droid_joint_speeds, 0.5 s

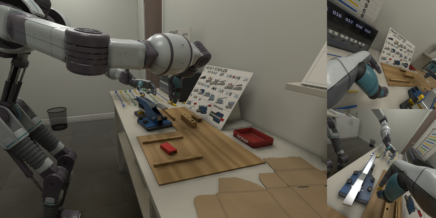R joints 96 45 -77 80 118 -81 -72, 718 -196 139, -13 3 -99, -24 97 6, 3, tips 20 40 153, 24 72 155, 9 56 79. L joints 59 70 -69 118 -13 -10 149, 626 166 84, 15 -88 -44, -98 -17 0, 34, tips 21 -20 153, 21 -95 154, 9 -55 93. Torso joints 468. Camera 534 -1143 385, 14 95 -30, 99 -14 0

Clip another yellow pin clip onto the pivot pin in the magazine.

[-0.08, 0.06, 0.00, 0.11, -0.01, 0.00, 0.02, 1.00, 0.000, 0.000, 0.000, 0.000, 0.000, 0.000, 0.000, 0.000, 0.000, 0.00, 0.00, 0.00, 0.00, 0.00, 0.00, 0.00, 0.71, 0.000, 0.000, 0.000, 0.000, 0.000, 0.000, 0.000, 0.000, 0.000, 0.000]
